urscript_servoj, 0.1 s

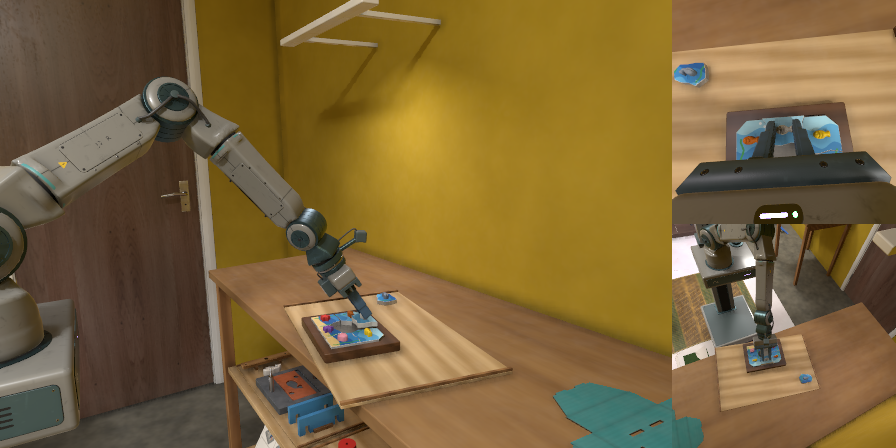R joints -27 55 -31 95 -109 -11 -41, 723 24 64, 51 -12 -85, -22 -98 1, 24. Torso joints 556. Camera 212 -793 423, 48 86 -17, 87 -49 -4
servoj([-0.4665, 0.9551, -0.5360, 1.6648, -1.8983, -0.1939, -0.7192])
rq_move(200)
set_torso([0.556])

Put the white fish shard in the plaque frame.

servoj([-0.4527, 0.9624, -0.5147, 1.6612, -1.8872, -0.1768, -0.7369])
rq_move(255)
